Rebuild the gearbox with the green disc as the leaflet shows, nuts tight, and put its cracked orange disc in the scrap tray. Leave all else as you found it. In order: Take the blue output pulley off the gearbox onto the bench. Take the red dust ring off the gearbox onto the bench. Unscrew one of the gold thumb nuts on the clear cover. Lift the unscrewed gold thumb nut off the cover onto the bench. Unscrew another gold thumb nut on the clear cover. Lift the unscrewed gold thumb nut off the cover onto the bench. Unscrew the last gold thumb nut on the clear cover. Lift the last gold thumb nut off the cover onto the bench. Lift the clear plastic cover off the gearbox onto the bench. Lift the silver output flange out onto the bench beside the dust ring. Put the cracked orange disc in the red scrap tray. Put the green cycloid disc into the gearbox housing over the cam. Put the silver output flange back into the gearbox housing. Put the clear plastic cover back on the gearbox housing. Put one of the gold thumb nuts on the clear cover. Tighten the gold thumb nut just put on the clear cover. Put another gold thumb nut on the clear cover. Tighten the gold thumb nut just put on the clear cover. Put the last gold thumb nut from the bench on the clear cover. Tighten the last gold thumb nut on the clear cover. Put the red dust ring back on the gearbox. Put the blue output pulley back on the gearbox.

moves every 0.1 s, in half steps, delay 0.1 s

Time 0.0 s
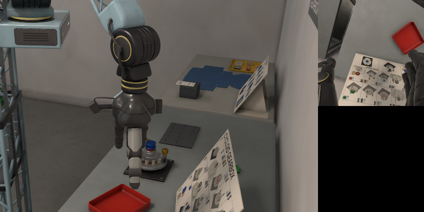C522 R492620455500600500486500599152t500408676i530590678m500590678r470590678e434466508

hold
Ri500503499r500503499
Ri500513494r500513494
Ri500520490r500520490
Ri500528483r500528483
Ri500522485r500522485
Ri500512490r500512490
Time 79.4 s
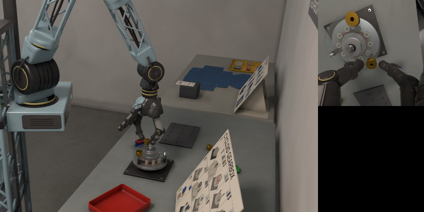C522 R498674592500600500435500576034t500471675i530620661m500528679r470624657e440506573

R499500498500606500500
R501500502500606500500
R500500500500606500500
R498498501500606500500m500499500
R500500500500606500500
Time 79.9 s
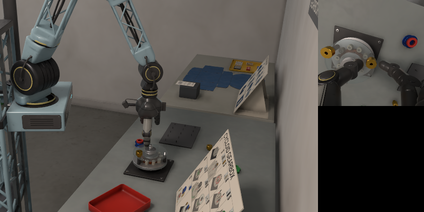C522 R498674591500600500532500595033t500471676i530625657m500528679r470625657e441505583

R500500500500606500500
R500500500500606500500
R500500500500606500500
R498500501500606500500
R500500500501606502500
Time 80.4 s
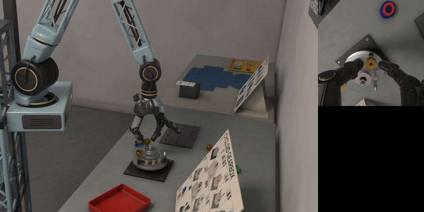C522 R498674591501600500595499530033t500471676i530625656m500527678r470625657e441504593

R501498502501606502500
R501498502500606500500
R499500502498606501500
R498500501498606501500
R500500500500606500500
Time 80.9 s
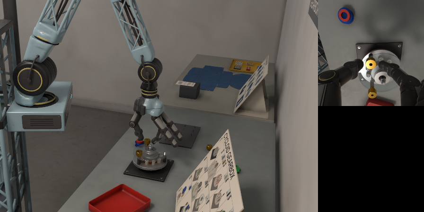C522 R498674592500600500585500448033t500471676i530625656m500527678r470625657e442504602

R500500500500606500500
R500500500500606500500
R501500502500606500500
R500500500498606501500
R500500500498606501500
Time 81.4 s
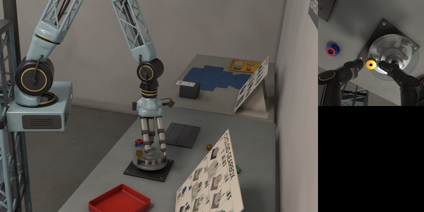C522 R498674592500600500508500400033t500471676i530625656m500527678r470625657e443505611

R502500499500606500500
R500502500500606500500
R500502500500606500500
R501500502498606501500
R500500500498606501500
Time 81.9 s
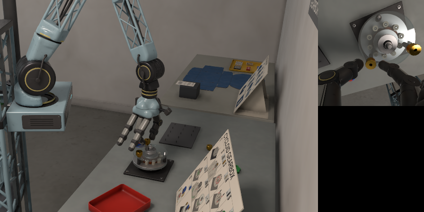C522 R498674592500600500424500435033t500471676i530625656m500527678r470625657e444507622

R499500498500606500500
R500502500500606500500
R500502500500606500500e509518547
R500504500500606500500
R499502498500582500500
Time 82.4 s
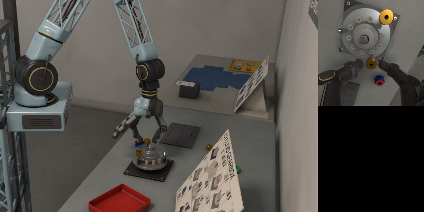C522 R498674592500600500403500523033t500471676i530625656m500527678r470625657e446511635

R500502500500542500500
R500500500
R500500500500500500500
hold
R500500500t500508500i500501499m500494500r500503497
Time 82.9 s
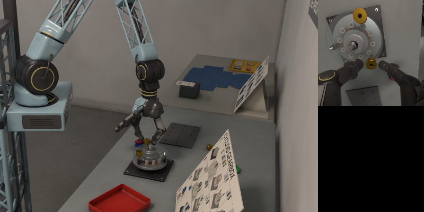C522 R498675592500600500413500549032t500471676i530625656m500527679r470625657e446513638

Rm500494501
Rm500494501
Rm500493500r500503497
Rt500504500m500492499
Rt500506499m500491498
Rt500508498m500492498
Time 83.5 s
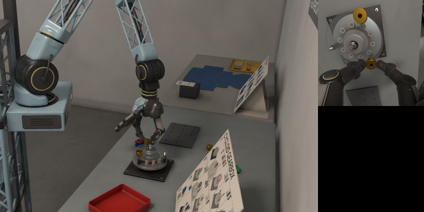C522 R498675592500600500413500549020t500478677i530626656m500522680r470627655e446513638

Rt500510497
Rt500511496
Rt500512496
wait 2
R498500501500458500500
R498500501500416500500
R498500501500394500500
R498500501500392500500
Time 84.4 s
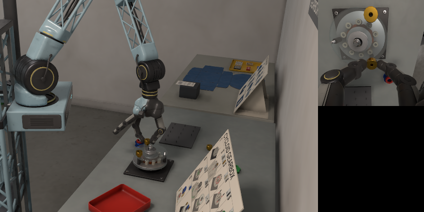C522 R498675591500600500400500506019t500480676i530626656m500522680r470627655e446510631

R498500501500392500500
R498500501500392500500
R496500501500392500500
R496500499500392500500
R498500499500392500500
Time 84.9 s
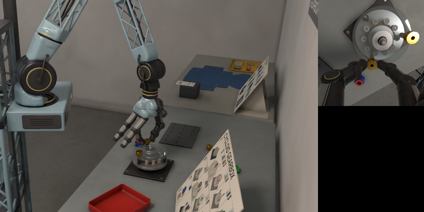C522 R498675592500600500430500429019t500480676i530626656m500523680r470627655e444507619

R498500499502392499500
R497498497502392499500t500499500
R497500497500392500500t500498499
R499500498500392500500
R500500500500392500500t500502498
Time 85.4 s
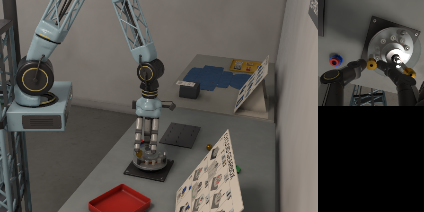C522 R498675592500600499516499401020t500477676i530626656m500521680r470627655e443505609

R500498500502392499500t500504498
R498498501502392499500t500507498
R499498498500394500500
R499498498500394500500
R500498500500394500500t500503500
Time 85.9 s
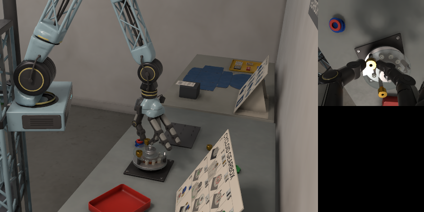C522 R498675592500600499590500456020t500477676i530626656m500520680r470627655e442504600

R499500498502394499500t500504500
R500500500500394500500t500506500
R499500498500394500500t500508499
R500500500501394502500t500510498
R501500498501394502500t500511497
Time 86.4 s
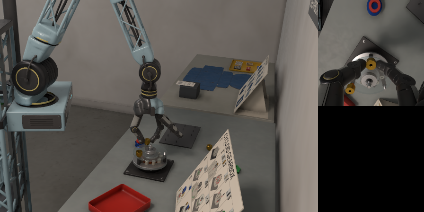C522 R498675592500600500589500546019t500478677i530626656m500521680r470627655e442504590

R502500499500394500500
R502500499502394499500
R502500501502394499500
R502500501500394500500t500500498
R501500502500392500500t500499497
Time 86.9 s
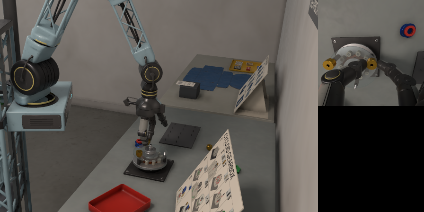C522 R498675591500600500515500599019t500480677i530626656m500522680r470627655e441505581

R501500502500392500500
R501500498500394500500t500502496e496510449
R499500498500394500500t500504497
R499500498500394500500t500506499
R499500498500394500500
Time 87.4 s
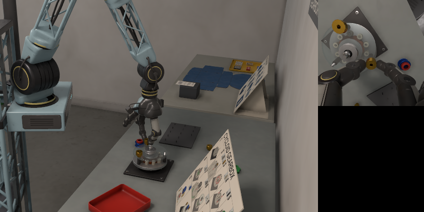C522 R498675592500600500422500563020t500478674i530626656m500521680r470627655e440508569

R499500498500394500500
R499500498500394500500t500502503
R499500498500394500500t500504503
R499500498500402500500t500505503
R500502500500436500500t500506501
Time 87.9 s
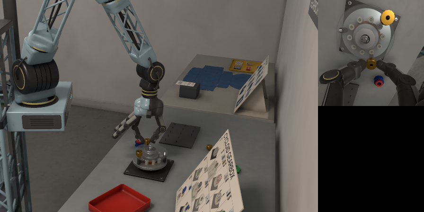C522 R498674592500600500403500476020t500478678i530626656m500521680r470627655e440512556

R500502500500474500500t500507498
Rt500506496
hold
hold
Rt500500499m500496499r500501499
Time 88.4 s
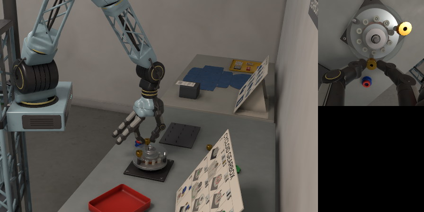C522 R498675592500600500407500464019t500479677i530626656m500521680r470627655e440513554

R499498498500508500500t500500501m500501500r500501500
R499498498500542500500t500500501
R500496500500580500500t500500501m500501500r500501499
R501496502500602500500m500501500
R500496500500608500500t500499500m500502500
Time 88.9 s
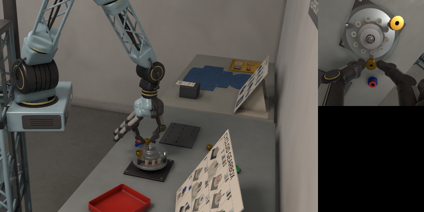C522 R498674592500600500400500501023t500476678i530626656m500523680r470623658e440510561

R500498500500608500500t500496499m500505499
R500500500500606500500t500494498i500499501r500501499
R500500500500606500500t500493498m500505498
R500500500500606500500t500496499m500502499r500499500
R500500500500606500500t500498499m500500499
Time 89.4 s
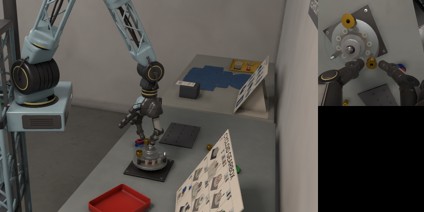C522 R498674592500600500442500582034t500471677i530625656m500528679r470625657e440506574

R500498500500606500500t500500499r500502498
R498500499500606500500r500503497
R498500501500606500500m500499500r500503497
R500500500500606500500r500505496
R500498500500606500500
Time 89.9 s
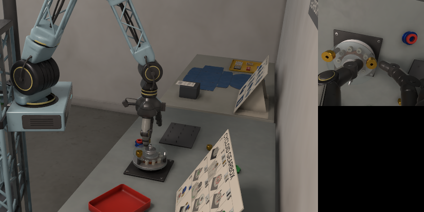C522 R498674592500600500532500595034t500471676i530625656m500528678r470620661e440504584

R500500500500606500500r500505496
R499500502500606500500r500503497
R501500502500606500500r500501499
R500500500500606500500
R500500500500606500500
